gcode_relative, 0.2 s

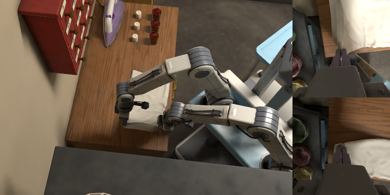R 655 -363 127, 10 6 -99, -70 -70 -11, 2. L 550 -248 131, 7 -23 -97, -71 -70 11, 3. Camera 926 70 1440, -29 -32 -90, -78 63 2

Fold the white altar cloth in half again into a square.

T1 G91 G1 X0.1 Y-1.2 Z21.5 A0.9 B-1.6 C0.0 S0.0
T2 G91 G1 X1.4 Y-0.4 Z20.9 A-1.2 B-0.1 C-0.1 S3.5
